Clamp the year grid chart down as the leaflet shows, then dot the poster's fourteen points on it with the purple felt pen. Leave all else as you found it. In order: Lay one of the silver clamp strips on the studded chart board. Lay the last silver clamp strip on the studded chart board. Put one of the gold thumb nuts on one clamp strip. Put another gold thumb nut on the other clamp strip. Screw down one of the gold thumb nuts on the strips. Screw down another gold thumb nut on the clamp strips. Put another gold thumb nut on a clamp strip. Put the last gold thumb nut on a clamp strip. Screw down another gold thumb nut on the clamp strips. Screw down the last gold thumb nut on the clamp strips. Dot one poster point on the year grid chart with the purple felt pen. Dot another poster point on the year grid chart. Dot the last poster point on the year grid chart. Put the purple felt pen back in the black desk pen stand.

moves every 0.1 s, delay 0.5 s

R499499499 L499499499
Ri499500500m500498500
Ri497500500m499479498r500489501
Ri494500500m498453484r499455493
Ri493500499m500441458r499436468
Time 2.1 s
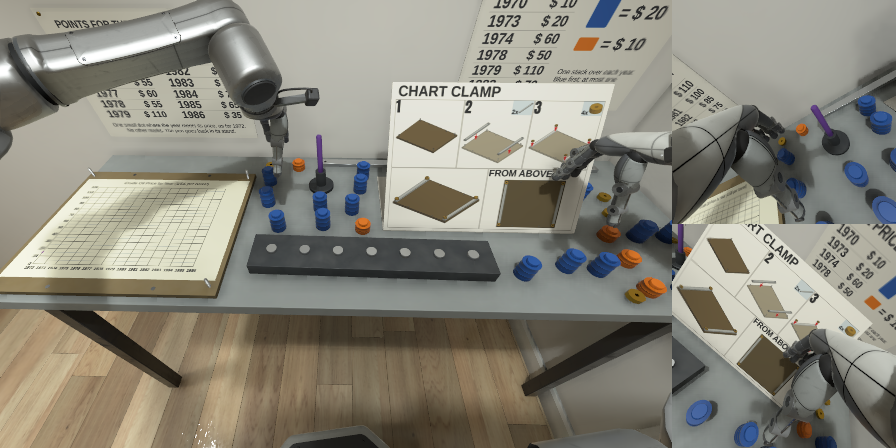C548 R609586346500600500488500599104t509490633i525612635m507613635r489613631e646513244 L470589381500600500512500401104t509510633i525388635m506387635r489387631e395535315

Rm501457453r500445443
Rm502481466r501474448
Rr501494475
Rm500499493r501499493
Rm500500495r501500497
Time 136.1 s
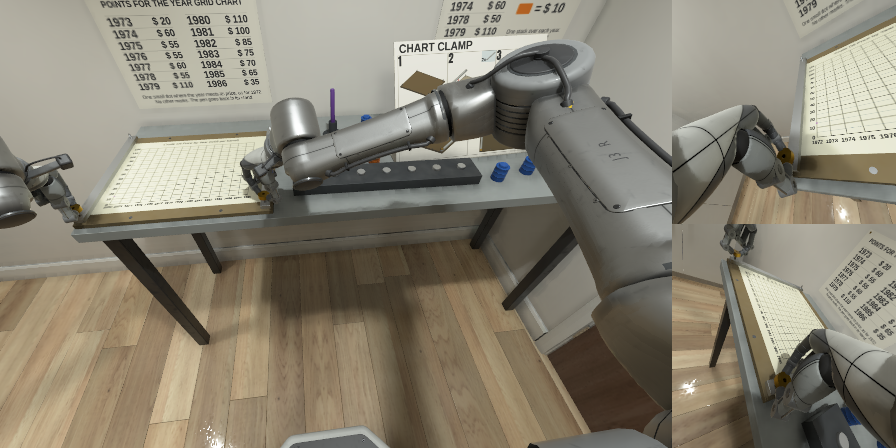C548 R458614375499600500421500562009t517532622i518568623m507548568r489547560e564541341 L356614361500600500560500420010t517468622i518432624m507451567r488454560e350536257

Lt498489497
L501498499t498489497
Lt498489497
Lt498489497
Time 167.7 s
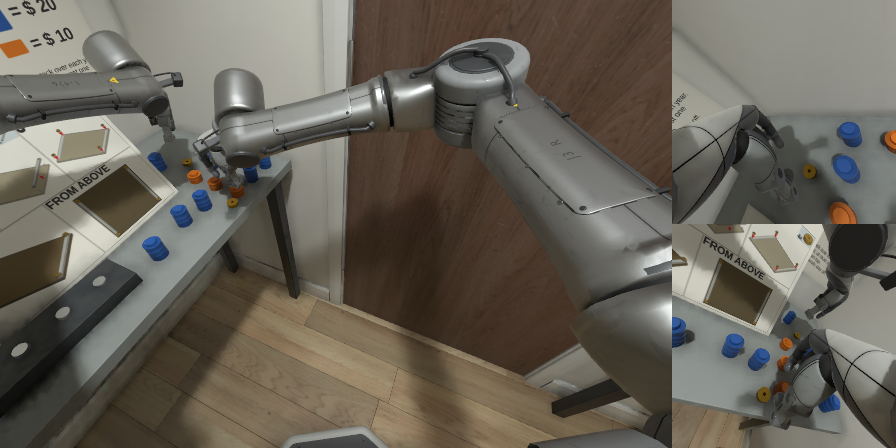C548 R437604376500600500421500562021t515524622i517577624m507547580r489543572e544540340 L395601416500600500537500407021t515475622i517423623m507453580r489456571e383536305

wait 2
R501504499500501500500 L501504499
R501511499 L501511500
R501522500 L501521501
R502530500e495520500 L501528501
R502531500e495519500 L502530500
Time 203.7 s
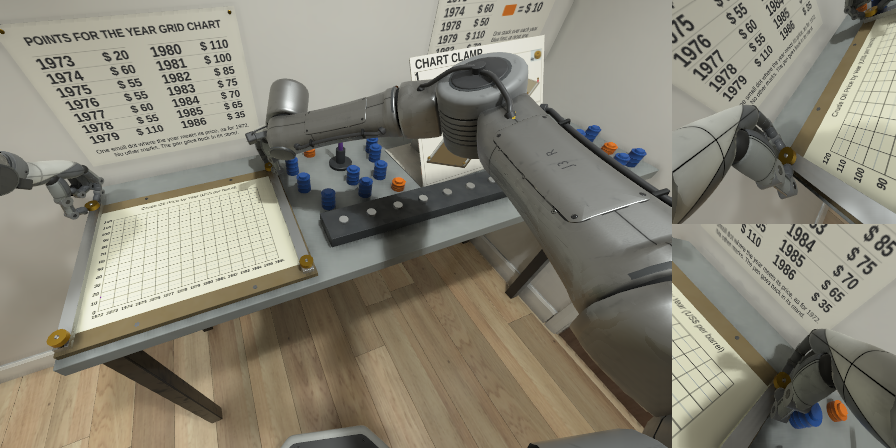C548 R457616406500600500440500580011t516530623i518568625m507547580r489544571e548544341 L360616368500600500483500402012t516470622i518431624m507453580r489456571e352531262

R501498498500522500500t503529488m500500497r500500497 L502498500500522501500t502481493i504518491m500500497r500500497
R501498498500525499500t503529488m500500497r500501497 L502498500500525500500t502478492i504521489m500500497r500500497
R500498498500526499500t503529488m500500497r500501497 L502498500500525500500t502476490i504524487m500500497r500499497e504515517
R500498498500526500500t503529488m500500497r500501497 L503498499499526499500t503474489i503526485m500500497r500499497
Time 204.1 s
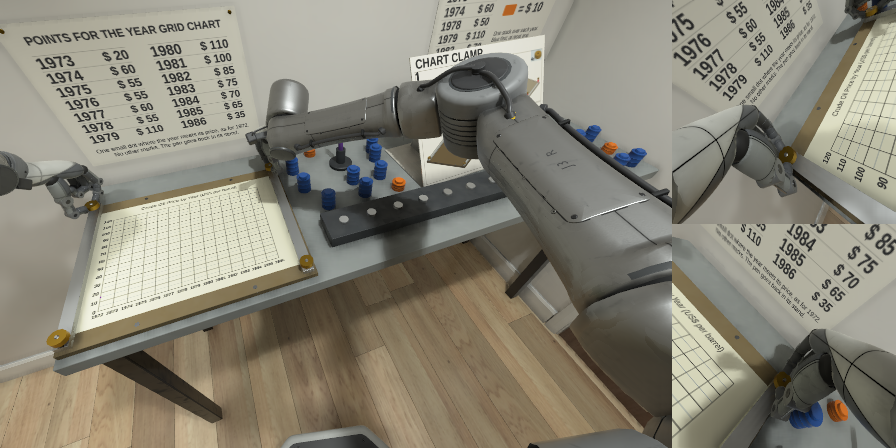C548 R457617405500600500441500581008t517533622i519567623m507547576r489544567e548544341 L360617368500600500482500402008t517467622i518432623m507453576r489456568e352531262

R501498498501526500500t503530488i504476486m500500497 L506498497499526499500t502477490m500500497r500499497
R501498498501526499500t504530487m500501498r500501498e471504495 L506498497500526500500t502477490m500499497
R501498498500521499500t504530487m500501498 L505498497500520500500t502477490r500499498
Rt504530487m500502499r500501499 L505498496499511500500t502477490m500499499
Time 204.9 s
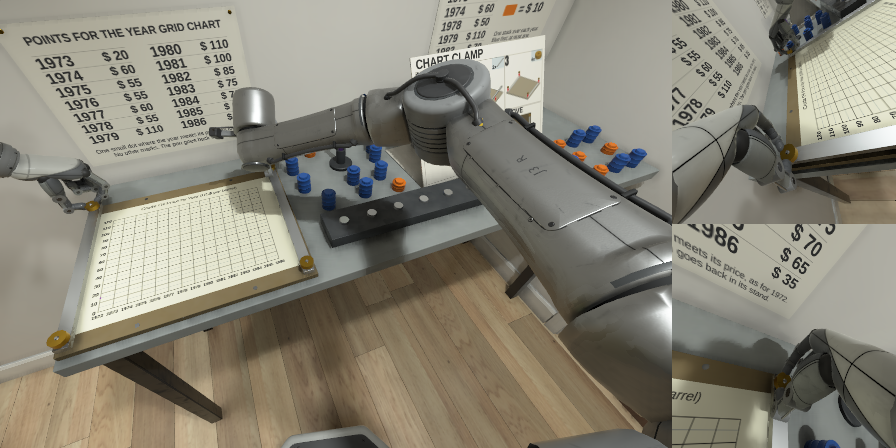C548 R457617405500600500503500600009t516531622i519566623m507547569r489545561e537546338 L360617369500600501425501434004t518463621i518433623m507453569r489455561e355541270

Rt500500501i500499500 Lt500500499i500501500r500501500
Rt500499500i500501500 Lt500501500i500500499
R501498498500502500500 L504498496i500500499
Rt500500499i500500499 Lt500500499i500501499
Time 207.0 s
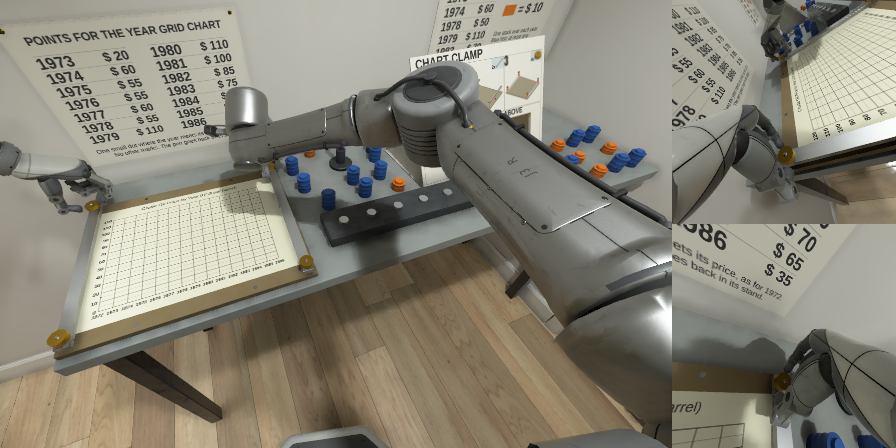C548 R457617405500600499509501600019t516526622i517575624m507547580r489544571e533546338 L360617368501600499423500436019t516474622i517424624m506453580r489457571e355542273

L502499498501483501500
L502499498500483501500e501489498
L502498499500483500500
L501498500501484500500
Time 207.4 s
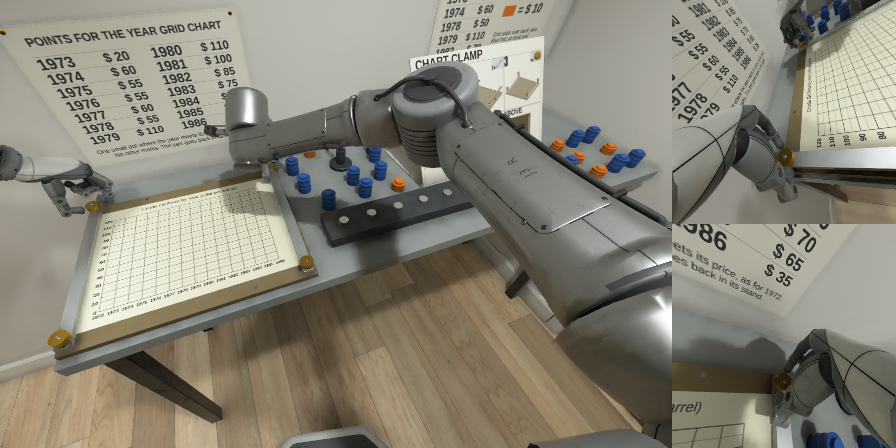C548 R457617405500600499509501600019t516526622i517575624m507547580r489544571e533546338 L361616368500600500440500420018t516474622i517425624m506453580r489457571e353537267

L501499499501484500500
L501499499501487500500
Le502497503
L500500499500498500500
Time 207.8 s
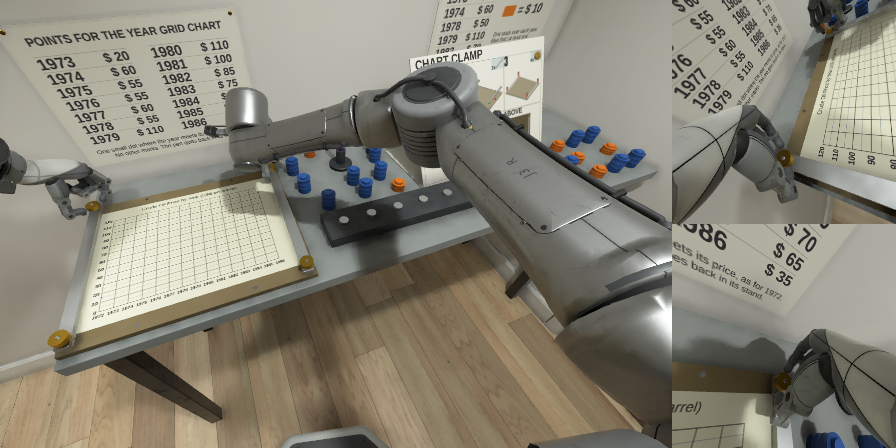C548 R457617405500600499509501600019t516526622i517575624m507547580r489544571e533546338 L362616368500600499462499408018t516474622i517425624m506453580r489457571e353532264

hold
hold
Lt500498500i500502500
Lt501495500i501505500
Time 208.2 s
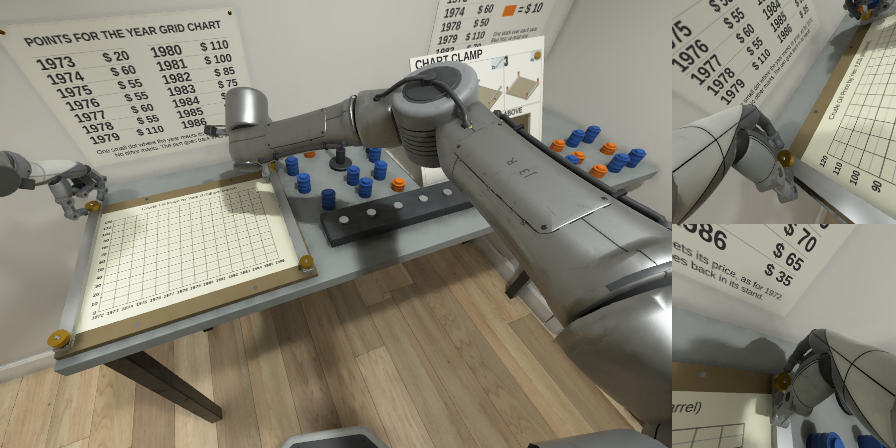C548 R457617405500600499509501600019t516526622i517575624m507547580r489544571e533546338 L362616368500600500483500401018t516474622i517425624m506453580r489457571e353530262

Lt501495500
Lt501495500i501505500
Lt500500499i500505500
Lt500501500i500505500
Lt500498499i500501499
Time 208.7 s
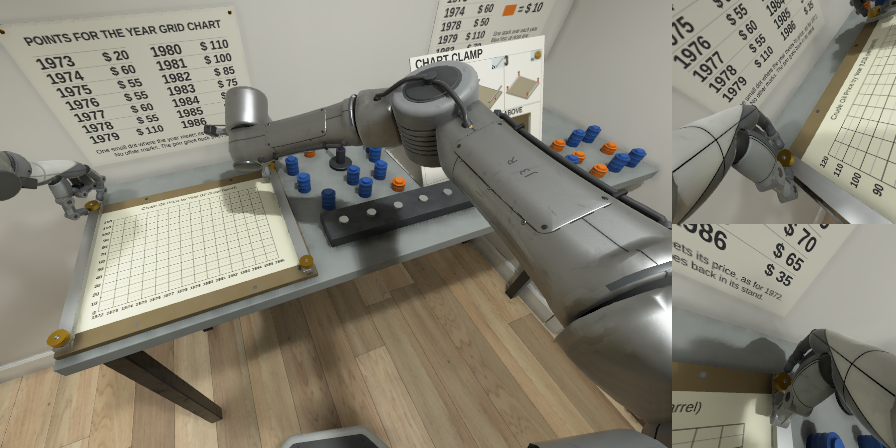C548 R457616405500600499509501600019t516526622i517575624m507547580r489544571e533546338 L361616368500600500485500401017t516473622i517426624m506453580r489457571e353529263

Lt502486496i502510495m500500498r500500498
Lt503475492i504519490m500500496r500500497
Lt503470488i505526485r500500497
L502498499500502501500t503471488m500500497r500500497
L502498500500510501500t503472488m500500497r500500497
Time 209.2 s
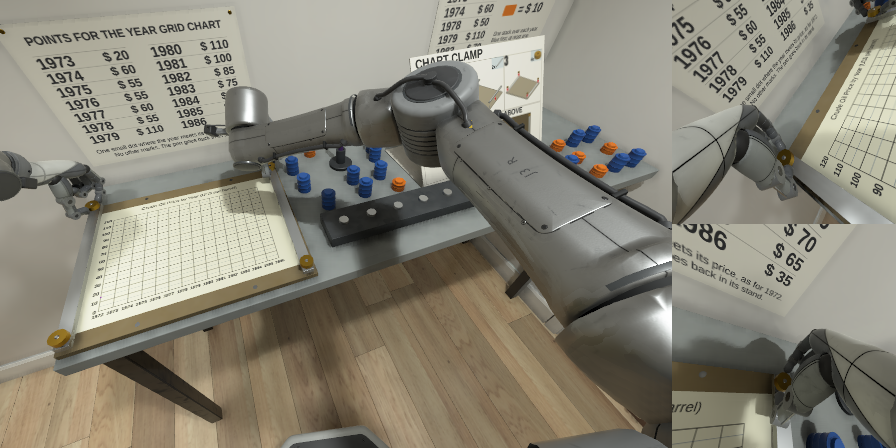C548 R457616405500600499509501600019t516526622i517575624m507547580r489544571e533546338 L361616368500600500485500401013t516471622i518432624m507453580r489457571e353529262

R502499499 L501498500500519500500t503472488m500500497r500500497
L501498500500523500500t503472489m500500497r500500497
L502498500500525500500t503472489m500500497r500499497
L502498500500526500500t503472489m500500497r500499497
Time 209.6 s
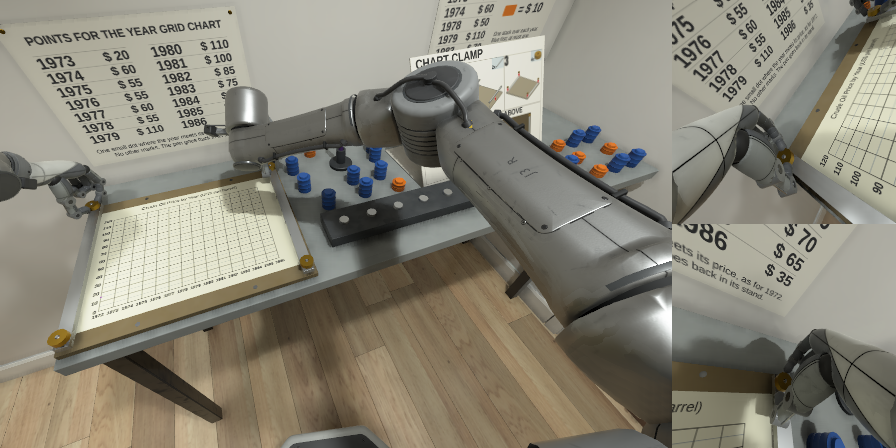C548 R457616405500600499509501600019t516526622i517575624m507547580r489544571e533546338 L361616368500600500485500401008t517467622i520433623m507453576r489457569e353529262

L502498500500526500500t503472489m500500497r500499497
L502498500499526500500t503473489m500499497r500499498
L503498500499524500500t503472488r500499498
L503498500500516499500t503473489r500499499
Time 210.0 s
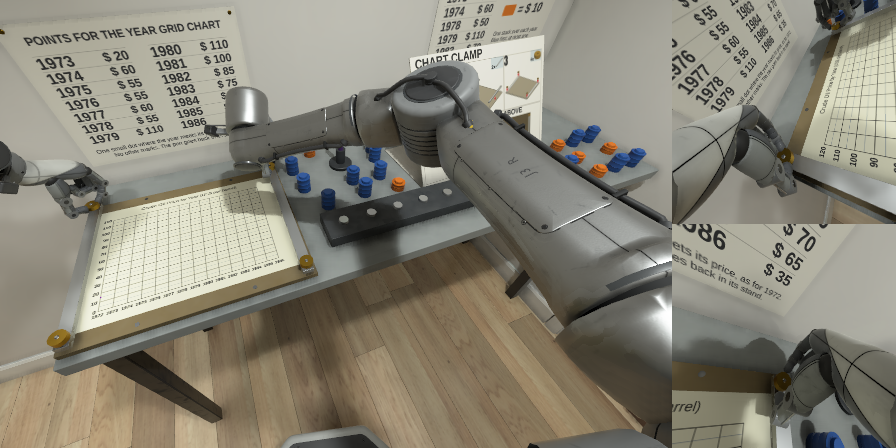C548 R457616405500600499509501600019t516526622i517575624m507547580r489544571e533546338 L361616368499600500459500409008t517467622i519433623m507453573r489457565e353531264

Lt503472488m500499499r500498499
Lt503473489
Lt503473489
Lt502479492i504520489
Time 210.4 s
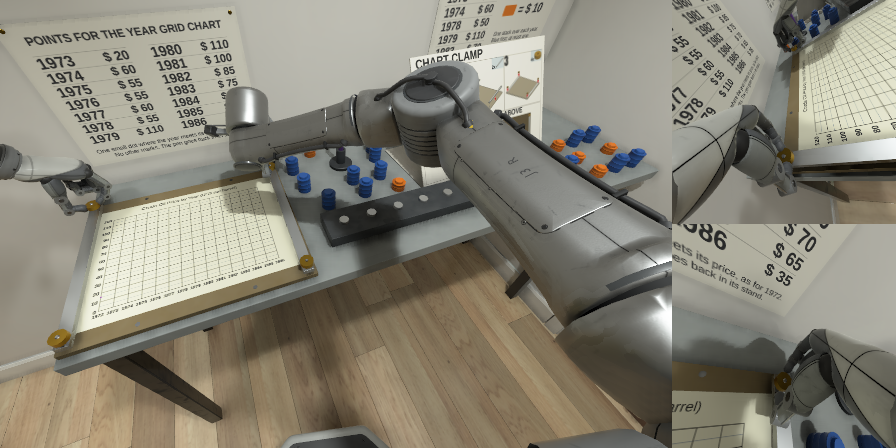C548 R457616405500600499509501600019t516526622i517575624m507547580r489544571e533546338 L361616368499600500429500429008t517467622i518433623m507452569r489455561e354538269

Lt500493498i501508497
Lt500501500i500500501r500501500
L502498500i500499500
hold
Lt500499499i500499499
Lt500501499i500497499
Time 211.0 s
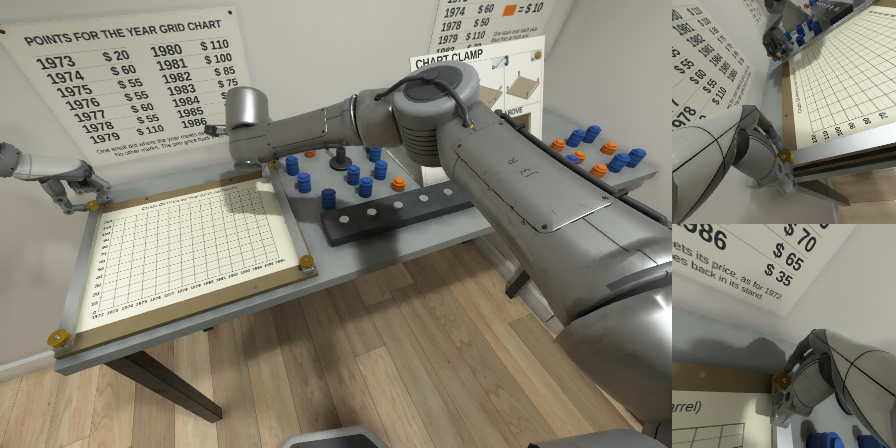C548 R457616405500600499509501600019t516526622i517575624m507547580r489544571e534546338 L361616368500600501423501436009t517467622i518432623m507451568r489453560e355540272

Lt499504500i499493500m500501504r500501503
Lt499505500i499494500m500501506r500501506
Lm500500506r500501507
Lt500501500m500500507r500501506
Lm500500506r500501505
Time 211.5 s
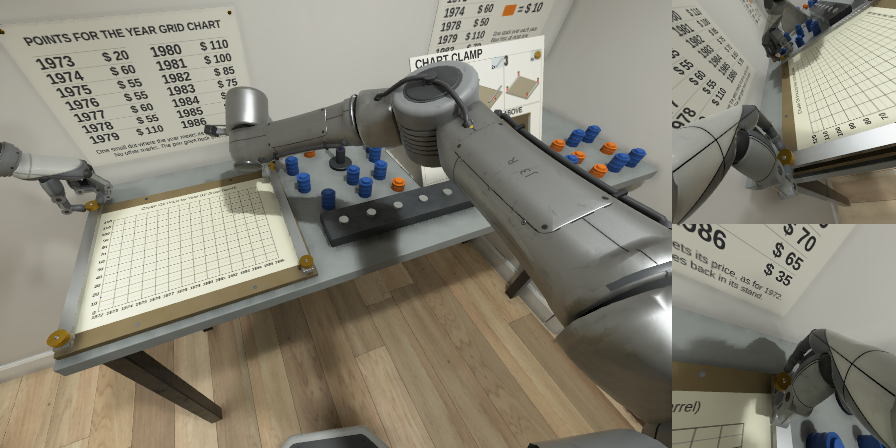C548 R457616405500600499509501600019t516526622i517575624m507547580r489544571e533546338 L361616368500600501423501436013t516470622i518431623m507451568r489454560e355541272

Lm500501505
Lm500501503r500501502
hold
R501497499 L501497499r500500501
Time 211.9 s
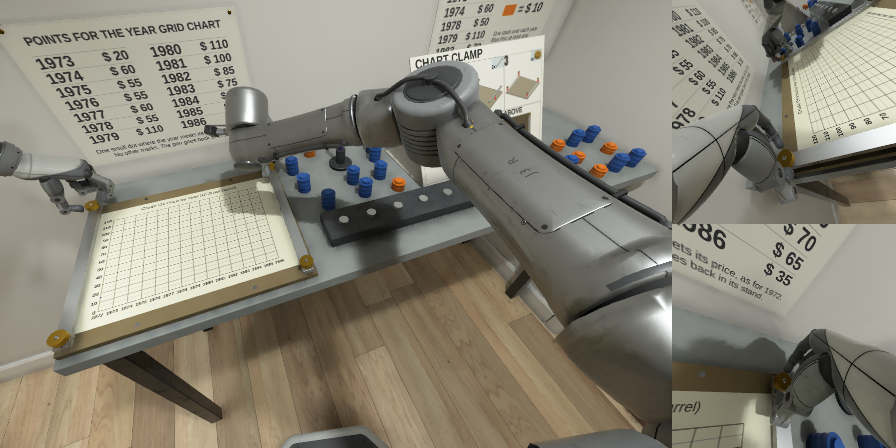C548 R457616405500600499509501600019t516526622i517575624m507547580r489544571e533546338 L361616368500600501423501437020t516475622i517424623m507452573r489455566e355541272

R501491499 L501491499
R502482499t500502500i500499500 L502482499500500501500e502492503
R508468501i500497499 L505469497e501485499
R516459504500499500500t500507499i501492498m500500498r500500498 L509459494e500480494
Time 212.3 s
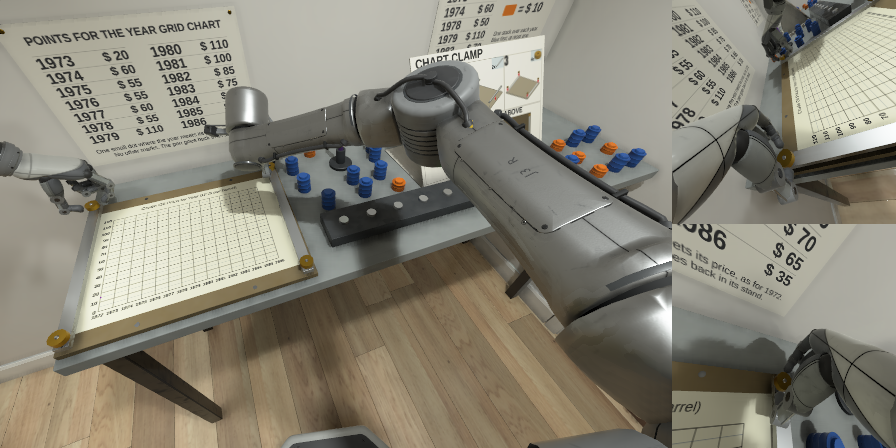C548 R457616405500600499509501600019t516526622i517575624m507547580r489544571e533546338 L361616368500600501423501437020t516475622i517424623m507453580r489457571e355541272

R528460507500496500500t500501500i500498500m499500500r500500501 L519458487
R540468511500494500500i500502500e538480503 L529462480
R547473513500494500500i499504501m500500501e542482502 L535465477
R548474513500494500500e541485500 L536466477
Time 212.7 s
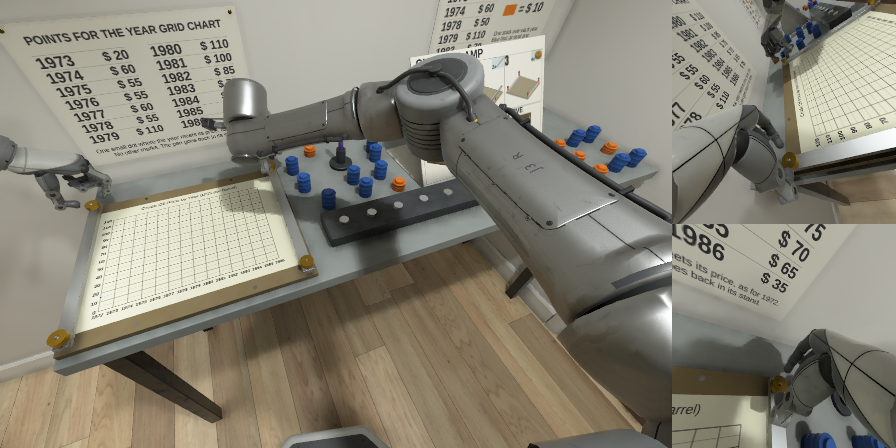C548 R457611405500600499509501600018t516526622i517575624m507547580r489544571e534544338 L362611368500600500423500437020t516475622i517424623m507453580r489456571e355538271

R548473514499494500500e539488498 L535467476
R547473514499494500500e537488496 L535467477
R546474513500494501500e534490496 L534468478
R544475512500495500500e530490494 L532470479
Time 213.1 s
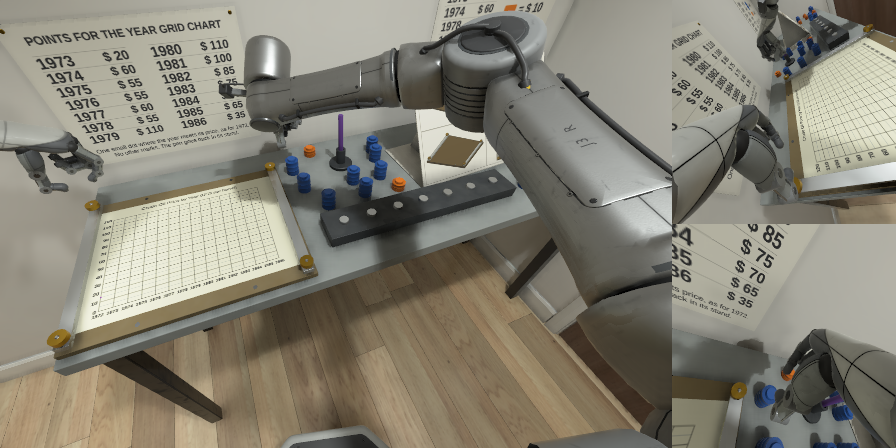C548 R470596409500600500503500600015t516529622i518573623m506547580r489544571e546534340 L371595362499600501423500436020t516475622i517424623m507453580r489456571e354529264

R534481509500496500500 L525477484
R521487506500497500500 L516485490
R510494503 L507493495
hold
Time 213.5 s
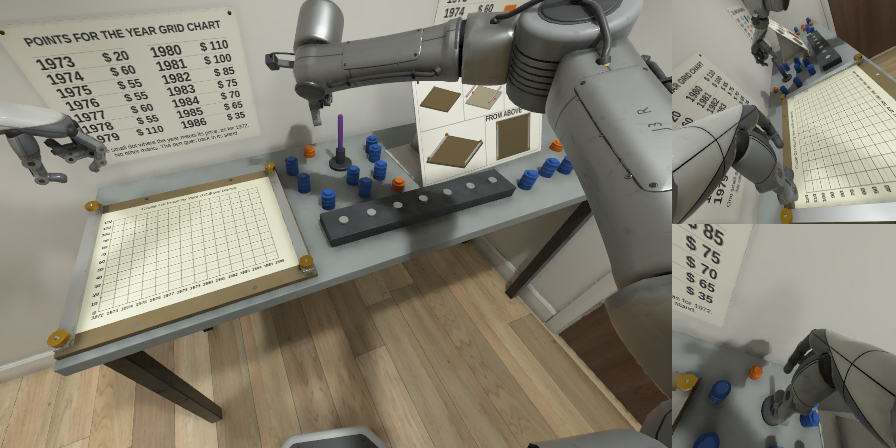C548 R490586416500600500494500600016t516528622i517574624m507547580r489544572e564527339 L385581353499600501423500436020t516475622i517424623m507453580r489456571e352521254

hold
hold
hold
hold
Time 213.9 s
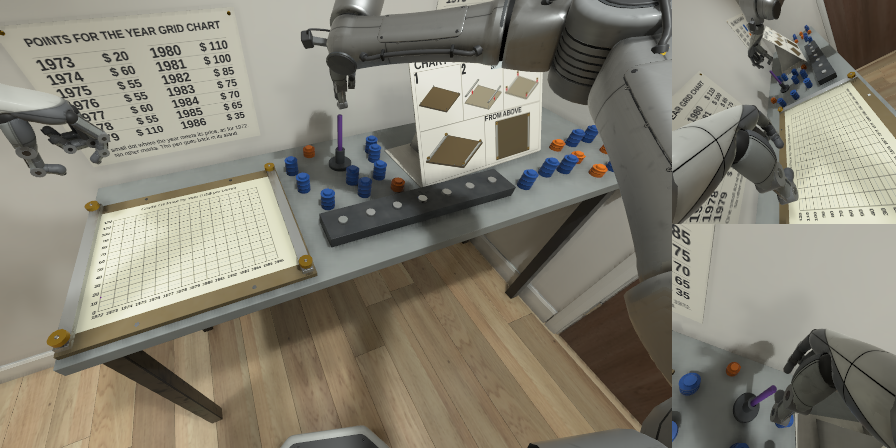C548 R502579420500600500489500599016t516528622i517574624m507547580r489544572e574524337 L394573347499600501423500436020t516475622i517424623m507453580r489456571e351518249

hold
R502507498
R502516498
R502526499
R501532499
R501527499e498514503
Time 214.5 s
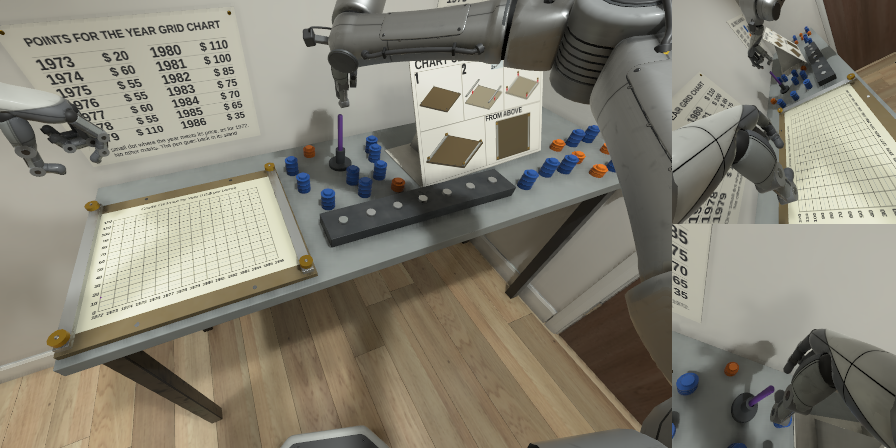C548 R502578420500600500489500599016t516528622i517574624m507547580r489544572e575523337 L394573347500600500423500437020t516475622i517424623m507453580r489456571e352518248

R501517499
R501507499
hold
hold
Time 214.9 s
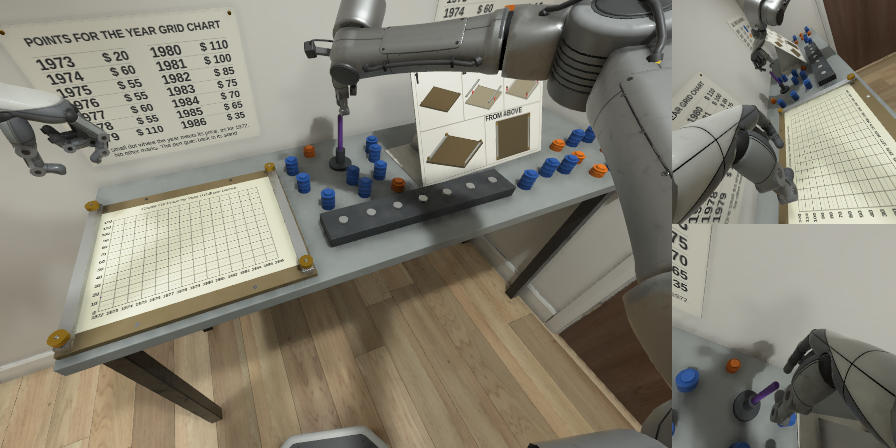C548 R502585420500600500489500599016t516528622i517574624m507547580r489544572e576527337 L394573347500600500423500437020t516475622i517424623m507453580r489456571e352518248

Rt500502500i500498500
Rt501505500i501495500
hold
Rt501505500i501495500
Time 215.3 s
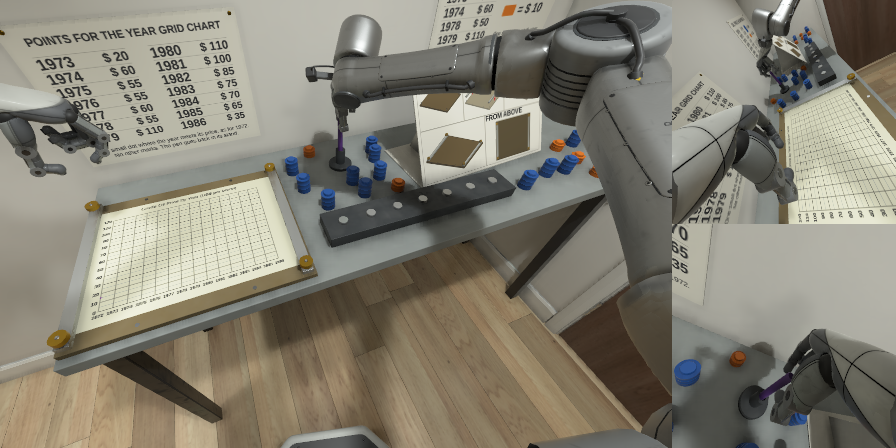C548 R502594420500600500489500599016t516528622i517574624m507547580r489544572e576531338 L394573347500600500423500437020t516475622i517424623m507453580r489456571e352518248

Rt501505500i500495500
Rt501505500i500495500
Rt501505500i500495500
Rt501505500i501495500
Rt500501500i500497500
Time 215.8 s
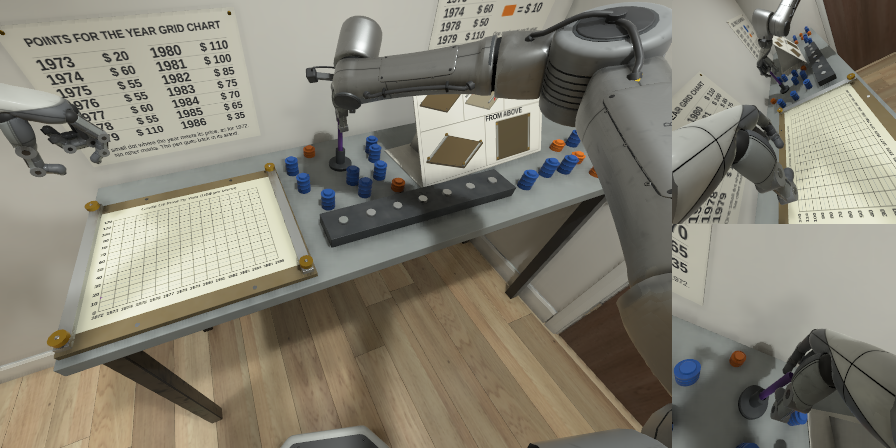C548 R502594420500600500489500599011t517532622i518570624m507547580r489544572e576531338 L394573347500600500423500437020t516475622i517424623m507453580r489456571e352518248

Rt500503499i501496498r500500499
Rt501508497i502492495m500500497r500500497
Rt501512496i502489494
Rt501511496m500500496r500500497
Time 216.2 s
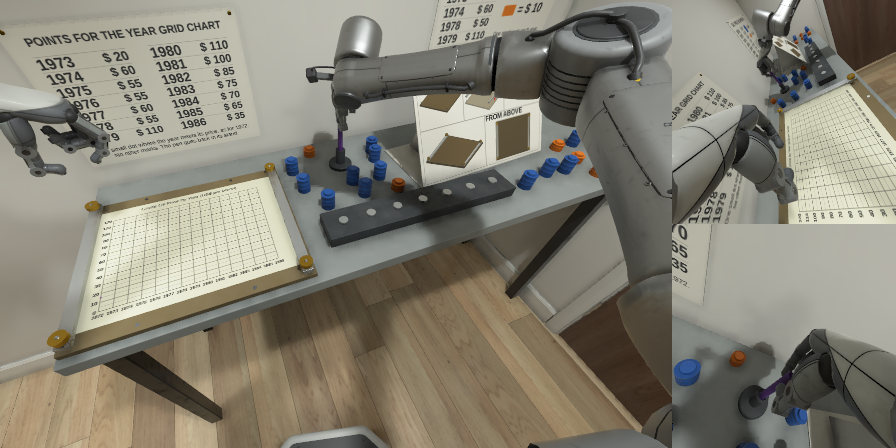C548 R502594420500600500489500599003t517537622i518565624m507547580r489544572e576531338 L394573347500600500423500437020t516475622i517424623m507453580r489456571e352518248

Rt501511496i501489495m500500497r500500497
Rt501511496m500500497r500500497
Rt501511496m500500497r500500497
Rt501511496m500500497r500500497
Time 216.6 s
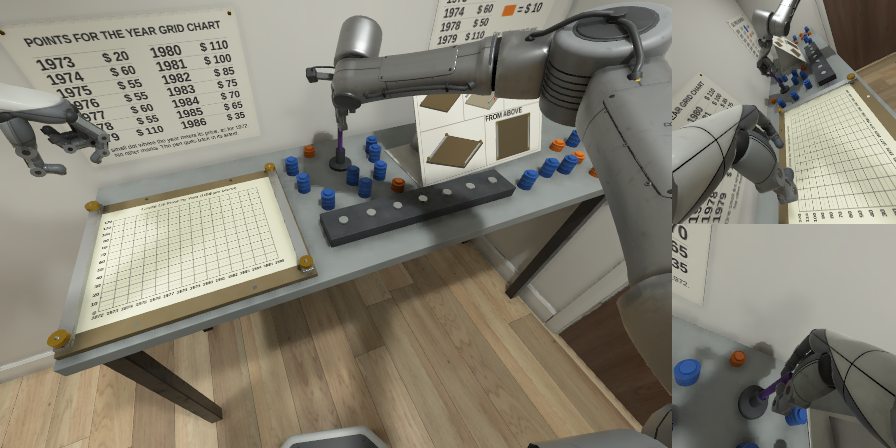C548 R502594420500600500489500599001t518538622i519563624m507547579r489544571e576531338 L394573347500600500423500437020t516475622i517424623m507453580r489456571e352518248

R501498498
R501492498t501511496m500500497r500501497
R501484499
R501471499t501511496m500500497r500501498
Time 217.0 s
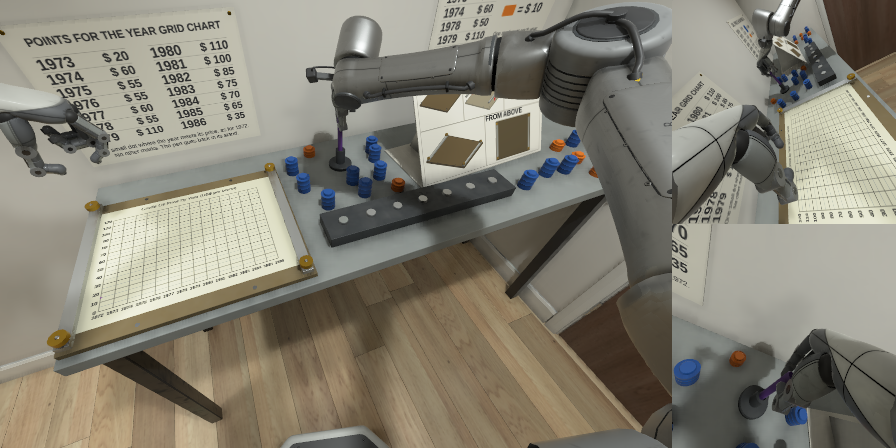C548 R502594420500600500489500599000t518539622i519563623m507547575r489544567e576531338 L394573347500600500423500437020t516475622i517424623m507453580r489456571e352518248

R499462498
R488465490t501511496m500501498r500501498
R475475480e486484498
R465488473e480488500 L501499499
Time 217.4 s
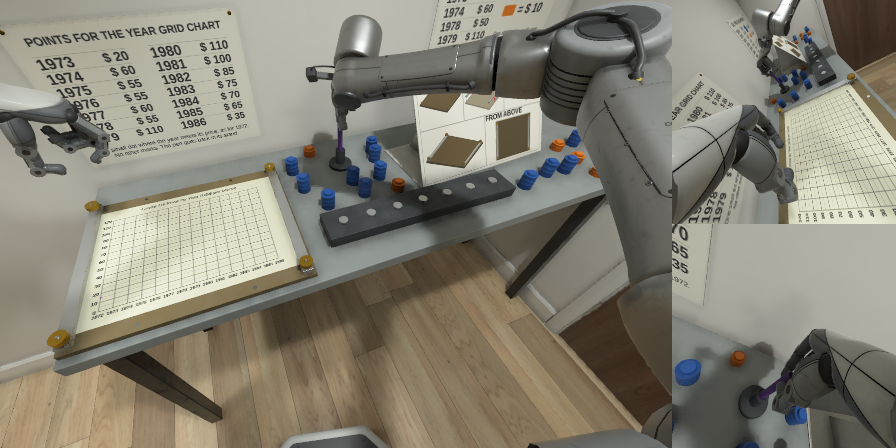C548 R502593419500600500489500599000t518539622i519563623m507547572r489544564e576531338 L394573347500600500423500437020t516475622i517424623m507453580r489456571e352518248

R460497470e476494502
R458502469t501511496r500501500e474499503
R460502469t501511496e474499502
R461501469500499501500t501511496e473499502
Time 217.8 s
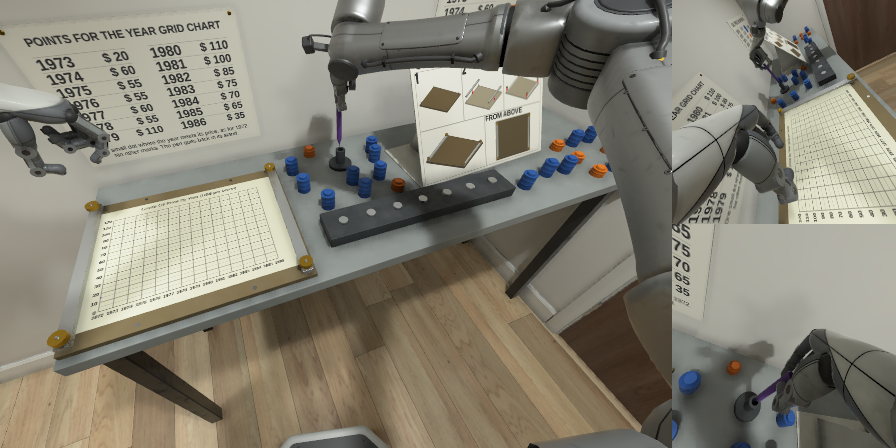C548 R500580418500600500489500599000t518539622i519563623m507548569r489545561e575524337 L394573347499600500423500437020t516475622i517424623m507453580r489456571e351518248

R463501471t501511496e473499501
R472501479t501511496
R483500486t501511496
R493499493t501511496
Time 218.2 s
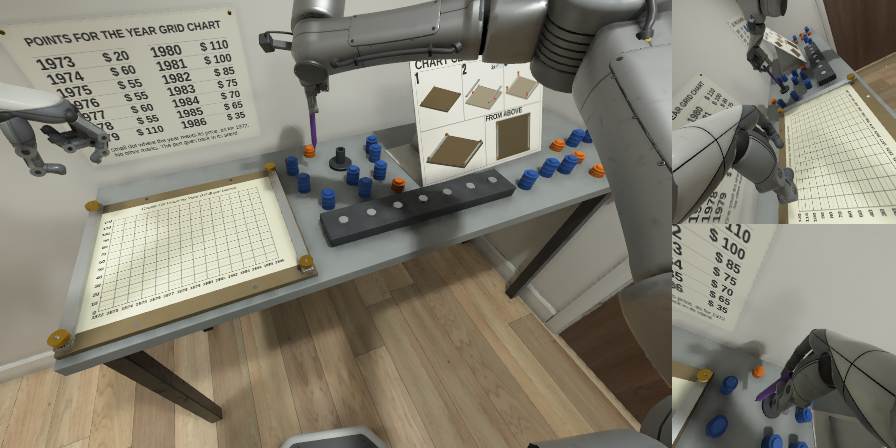C548 R484577406500600500489500599000t518539622i519563623m507548568r489546560e566520337 L394573347500600500423500437020t516475622i517424623m507453580r489456571e352518248

Rt501511496
Rt501511496
Rt501511496
Rt501511496 B500500501
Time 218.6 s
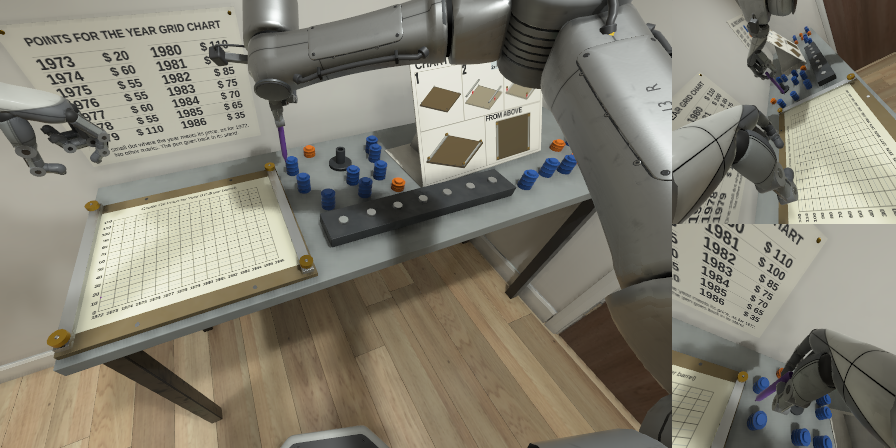C548 R468578395500600500488500599000t518539622i519563623m507548568r489547560e557519337 L394573347500600500423500437020t516475622i517424623m507453580r489456571e352518249

R501499499t501511496 B496500508
Rt501511496 B490500521
Rt501511496 B482499535
Rt501511496 B475499548
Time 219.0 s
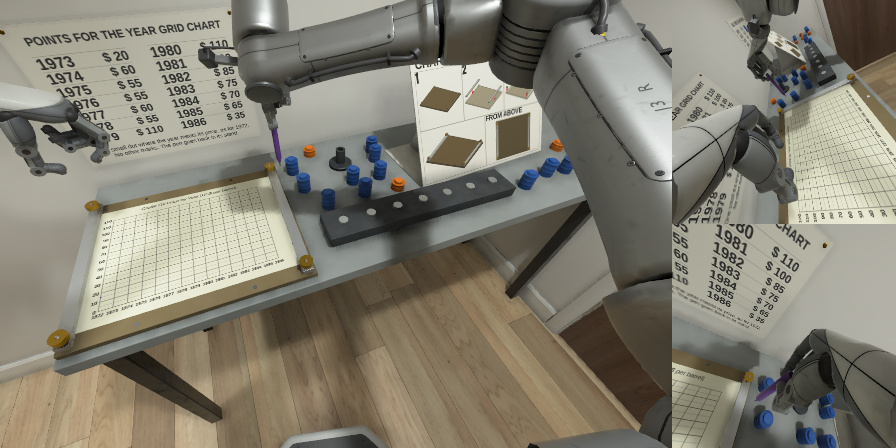C548 R466578393499600500488500599000t518539622i519563623m507548568r489547560e555519337 L394573347499600500423500437020t516475622i517424623m507453580r489456571e352518248

Rt501511496 B470498559
Rt501511496 B466498568
Rt501511496 B464497573
Rt501511496 B463497574
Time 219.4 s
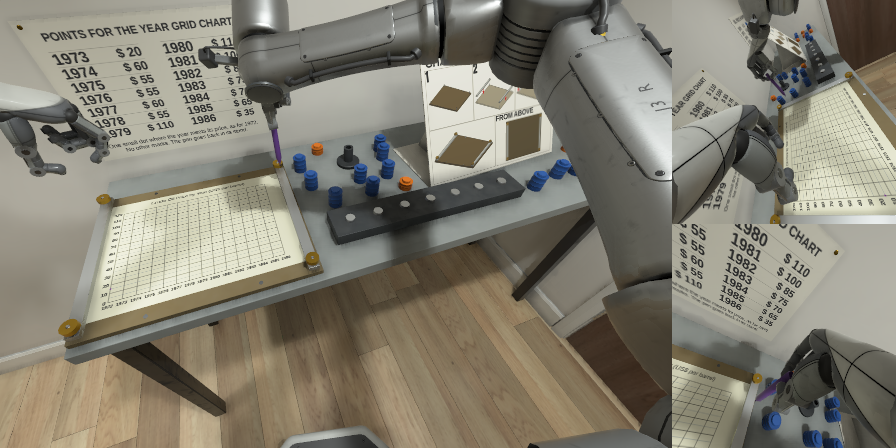C548 R466579393499600500488500599000t518539622i519563623m507548568r489547560e556519336 L394573347499600500423499437020t516475622i517424623m507453580r489456571e352518250

Rt501511496 B465497571
R502499500500500500500t501511496 B467498566
Rt501511496 B472498557
Rt501511496 B477499546
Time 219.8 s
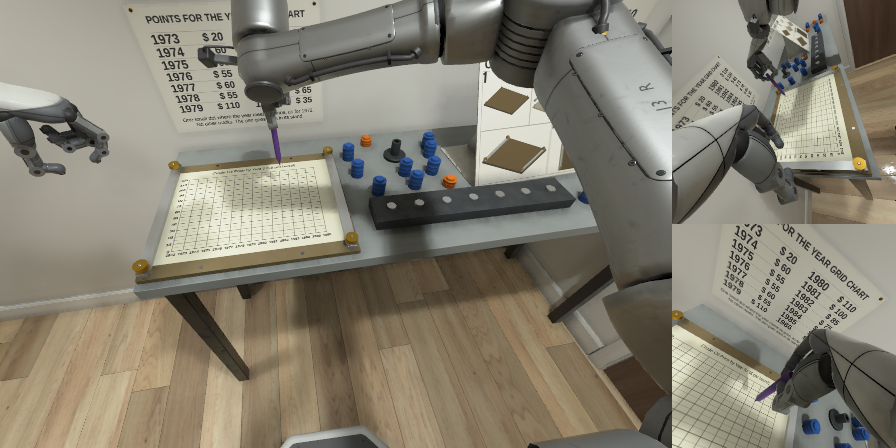C548 R466578393499600500488500599000t518539622i519563623m507548568r489547560e559519337 L394573347499600500423500437020t516475622i517424623m507453580r489456571e353518254

Rt501511496 B484499532
Rt501511496 B491500517
Rt501511496
Rt501511496
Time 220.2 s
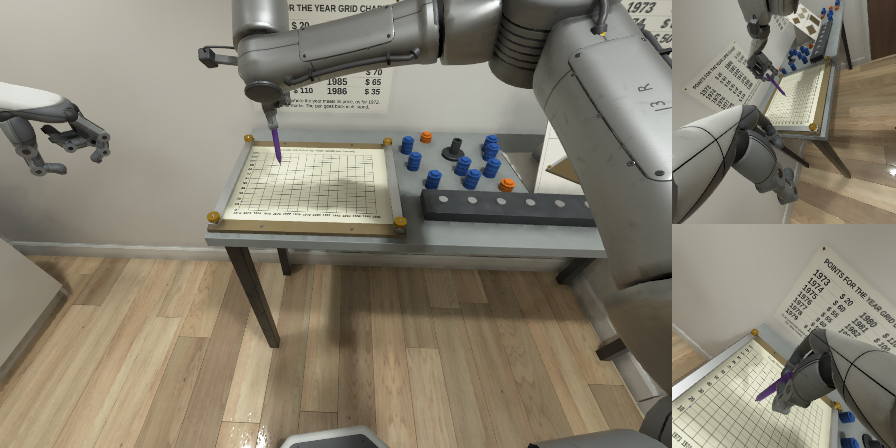C548 R466578394500600500488500599000t518539622i519563623m507548568r489547560e558519338 L394573347500600501423500437020t516475622i517424623m507453580r489456571e353518254

Rt501511496
R501498497t501511496
Rt501511496
Rt501511496
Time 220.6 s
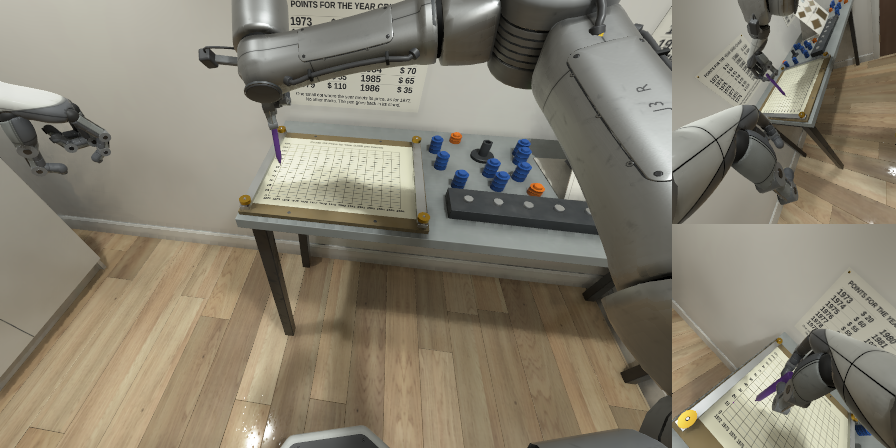C548 R466578394500600500488500599000t518539622i519563623m507548568r489547560e555519338 L394573348500600501423500437020t516475622i517424623m507453580r489456571e352518250

Rt501511496
Rt501511496
Rt501511496
Rt501511496
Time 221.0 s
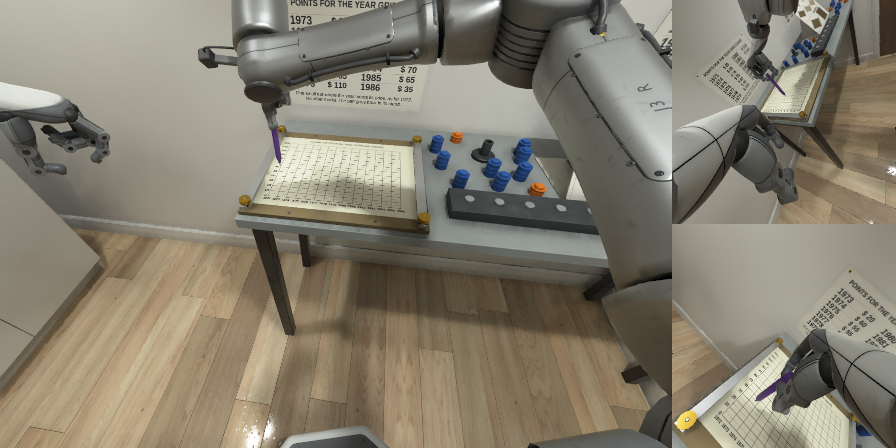C548 R466578393500600500488500599000t518539622i519563623m507548568r489547560e555519337 L394573347500600500423500437020t516475622i517424623m507453580r489456571e352518248

Rt501511496
Rt501511496
Rt501511496
Rt501511496
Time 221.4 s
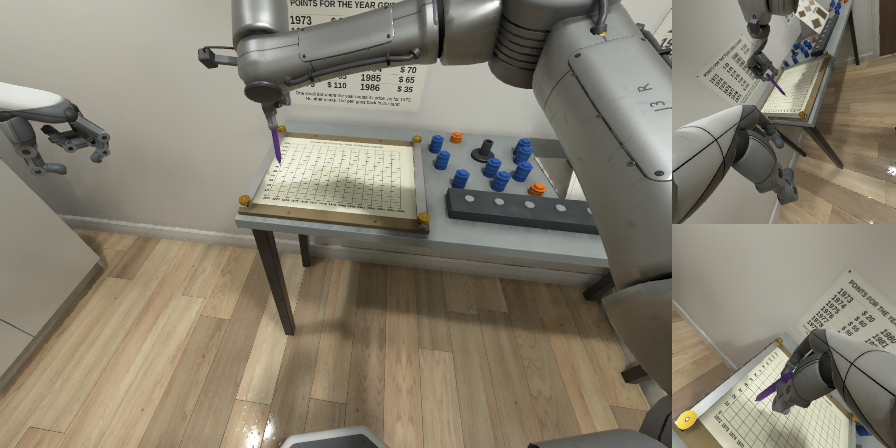C548 R466578393500600500488500599000t518539622i519563623m507548568r489547560e555519337 L394573347500600500423500437020t516475622i517424623m507453580r489456571e352518248

Rt501511496
R501501499t501511496i502490496
R501511497501500501500t501511496
R500523496502500501500t501511496
R500529495503500501500t501511496i502489495
R499528495503500502500t501511496
R500518496t501511496
R501508498t501511496
R501503498t501511496
